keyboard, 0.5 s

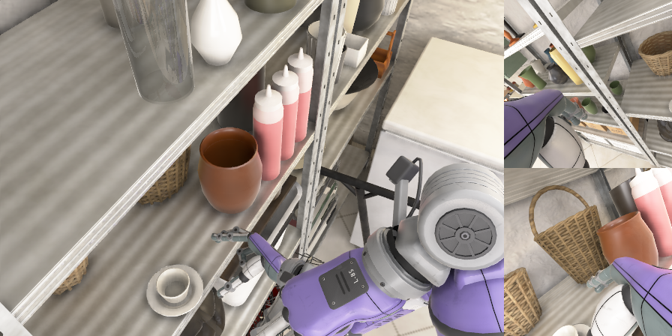R -67 794 449, -89 45 -6, -10 -7 99, 96, tips 15 -12 123, 24 104 125, 7 106 125, -10 41 66. L 62 494 201, 0 100 0, 97 0 26, 96, tips 15 12 123, 21 -106 124, 4 -106 125, -13 -107 122. Camera 2024, -1 75 66, 100 1 0

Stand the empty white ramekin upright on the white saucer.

R> d7 r5 w1 q1 j1
